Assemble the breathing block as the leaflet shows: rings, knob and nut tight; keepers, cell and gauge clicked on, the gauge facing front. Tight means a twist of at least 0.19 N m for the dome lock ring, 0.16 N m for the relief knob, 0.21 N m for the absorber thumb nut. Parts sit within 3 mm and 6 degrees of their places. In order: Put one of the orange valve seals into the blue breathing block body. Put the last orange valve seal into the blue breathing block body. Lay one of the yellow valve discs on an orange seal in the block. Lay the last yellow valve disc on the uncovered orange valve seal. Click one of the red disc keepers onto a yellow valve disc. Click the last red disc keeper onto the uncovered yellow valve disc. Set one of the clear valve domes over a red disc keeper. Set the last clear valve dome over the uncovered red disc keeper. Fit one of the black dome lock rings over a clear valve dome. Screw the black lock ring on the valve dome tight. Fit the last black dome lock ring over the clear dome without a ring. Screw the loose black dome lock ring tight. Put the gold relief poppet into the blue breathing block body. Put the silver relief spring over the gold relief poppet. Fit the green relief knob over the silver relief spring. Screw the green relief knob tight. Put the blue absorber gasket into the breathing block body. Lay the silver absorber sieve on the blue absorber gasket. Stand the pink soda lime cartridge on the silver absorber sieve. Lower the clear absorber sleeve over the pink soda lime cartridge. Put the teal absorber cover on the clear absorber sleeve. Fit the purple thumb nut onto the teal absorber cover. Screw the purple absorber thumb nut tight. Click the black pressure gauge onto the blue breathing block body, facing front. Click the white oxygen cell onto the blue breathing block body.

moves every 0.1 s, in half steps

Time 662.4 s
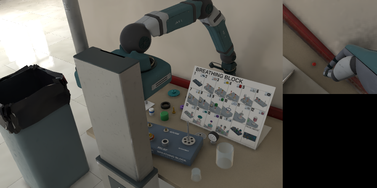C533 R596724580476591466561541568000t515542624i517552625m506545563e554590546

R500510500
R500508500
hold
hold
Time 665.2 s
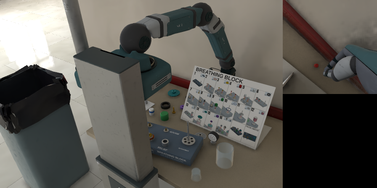C533 R595732581478592468562539568000t515542624i517552625m506545563e554598547

R498510498
R500512500
R500512500
R500512500
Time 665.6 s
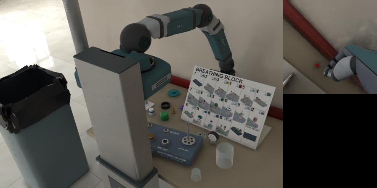C533 R595734581478592468562538568000t515542624i517552625m506545563e554599547

R500512500
R500512500
R500512500
R500512500
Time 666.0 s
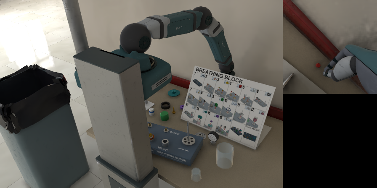C533 R595737581478592468562538568000t515542624i517552625m506545563e554602546

R500510500
R500510500
R500512498
R500512498
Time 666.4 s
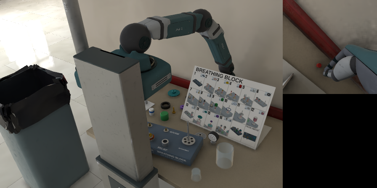C533 R595739580478592468562538568000t515542624i517552625m506545563e554605546

R500508500
R500506500
R500506500
R500506500
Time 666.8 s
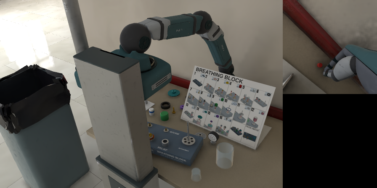C533 R595741580478592468562538568000t515542624i517552625m506545563e554607546

R500506500
R500504500
R500504500
hold
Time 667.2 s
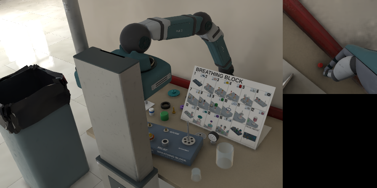C533 R595741580478592468562538568000t515542624i517552625m506545563e554608546

R500500500
hold
hold
hold
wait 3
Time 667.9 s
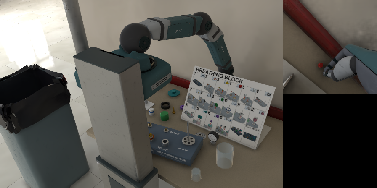C533 R595742580478592468562538568000t515542624i517552625m506545562e554607546

R500498502500500498500t500506498i500494498m500500502
R498498502503500496500t500502499i499498499m500499505
R496498501t500497500i499502500m500499509
R494500501t500497500i499503500m500499506
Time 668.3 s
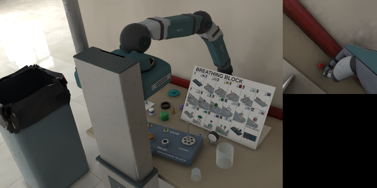C533 R595741581480593469563536569000t515540624i516553625m507543569e554606546

R493500505m500500504
R502500500i500502500m500500504
Rm499500505
Rm499501506
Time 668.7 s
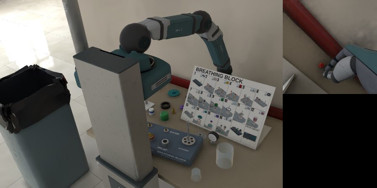C533 R594741580480593470563536569000t515539624i516555625m506542573e554606546

Rm499502505
Rm500503505
hold
Rt500503500i500496500m500501500
